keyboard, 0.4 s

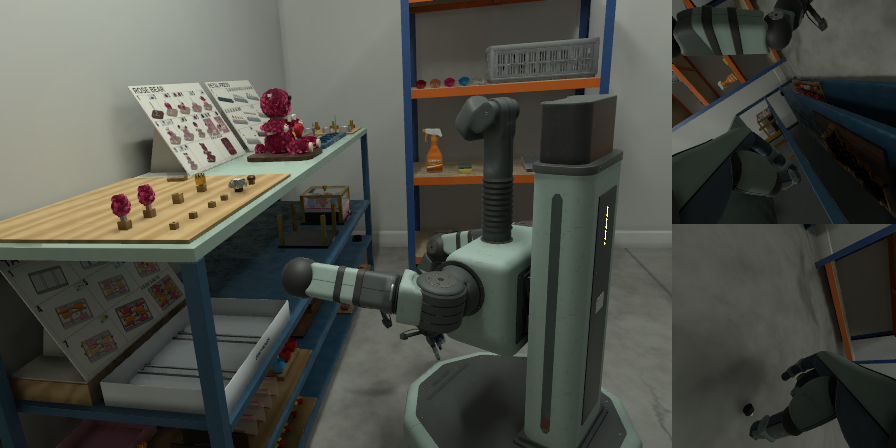R 300 956 1561, 31 94 -16, 30 6 95, 39, tips 13 3 106, 13 74 105, 6 36 63, -8 34 55. L 0 602 1321, -86 34 38, -39 4 -92, 0, tips 13 -34 105, 14 -42 105, 5 -37 56, -8 -35 50. Base. Camera 1026, -2 28 96, 100 7 0

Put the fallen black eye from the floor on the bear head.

R> d9 f20 s6 x16 thumb 0 10 1 index 0 -13 0
